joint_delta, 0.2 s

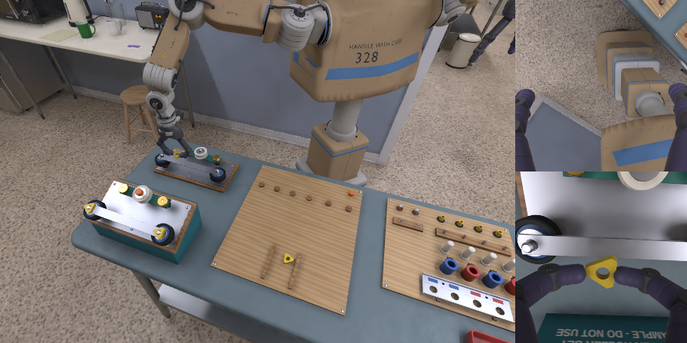R joints 64 122 -120 88 -38 15 12, -43 -676 980, 0 1 -100, 67 74 0, 23, tips 0 -21 130, 0 19 130. L joints 149 27 -105 114 -82 53 -96, 282 200 1342, 0 0 -100, 0 -100 0, 126, tips 0 75 146, 0 -74 147. Torso joints 670. Base. Camera 753 -684 1653, -65 26 -71, 37 93 0

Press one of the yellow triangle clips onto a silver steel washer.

R508485453418529554455485t500502499i500497499 L500500500501500500500500 B500500500
